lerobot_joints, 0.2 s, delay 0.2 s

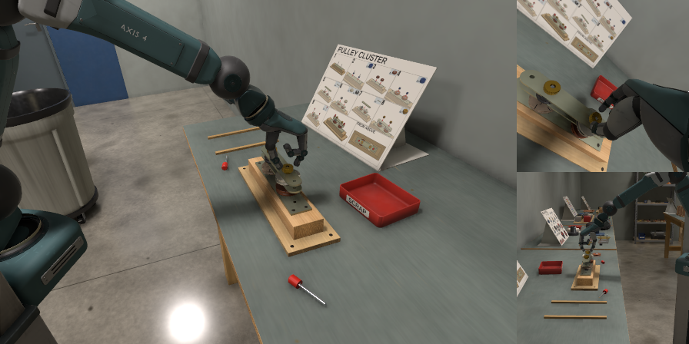R joints 64 19 105 19 0, 323 -508 136, 0 1 -100, 43 -90 -1, 12, tips 16 28 123, 16 68 124, 6 43 73. Torso joints 580. Base. Camera -323 -593 505, 84 20 -51, 19 -98 -7
{"j1.pos": 64.2, "j2.pos": 18.9, "j3.pos": 105.2, "j4.pos": 19.3, "j5.pos": 0.3, "grip.pos": 13, "thumb_x.pos": 15.8, "thumb_y.pos": 28.1, "thumb_z.pos": 123.3, "index_x.pos": 16.0, "index_y.pos": 68.0, "index_z.pos": 124.4, "middle_x.pos": 6.0, "middle_y.pos": 43.2, "middle_z.pos": 73.3, "t1.pos": 579.9, "forward.pos": 0.0, "left.pos": 0.0, "turn_left.pos": 0.0}

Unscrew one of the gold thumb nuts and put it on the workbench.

{"j1.pos": 64.2, "j2.pos": 19.5, "j3.pos": 105.7, "j4.pos": 18.1, "j5.pos": 0.3, "grip.pos": 22, "thumb_x.pos": 15.3, "thumb_y.pos": 21.4, "thumb_z.pos": 124.6, "index_x.pos": 15.5, "index_y.pos": 72.0, "index_z.pos": 125.8, "middle_x.pos": 6.0, "middle_y.pos": 43.2, "middle_z.pos": 74.4, "t1.pos": 579.9, "forward.pos": 0.0, "left.pos": 0.0, "turn_left.pos": 0.0}
